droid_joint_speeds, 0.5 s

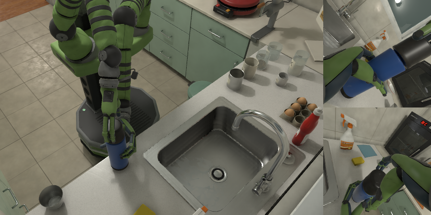R joints -52 39 -71 109 -28 20 66, 646 -370 245, 6 -6 -100, 67 -74 9, 110, tips 15 -21 143, 23 103 144, 6 104 144. L joints -52 86 -14 78 18 -60 81, 645 -399 115, 34 -94 -1, -94 -34 0, 77, tips 14 5 145, 23 -87 145, 6 -88 145. Torso joints 497. Camera 1202 -651 1046, -48 44 -76, 67 74 1

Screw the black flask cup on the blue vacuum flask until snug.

[0.29, -0.39, 0.32, 0.13, -0.30, -0.37, -0.54, 0.07, 0.000, 0.000, 0.000, 0.000, 0.000, 0.000, 0.000, 0.000, 0.000, 0.00, 0.00, 0.00, 0.00, 0.00, 0.00, 0.00, 0.48, 0.000, 0.000, 0.000, 0.000, 0.000, 0.000, 0.000, 0.000, 0.000, 0.000]
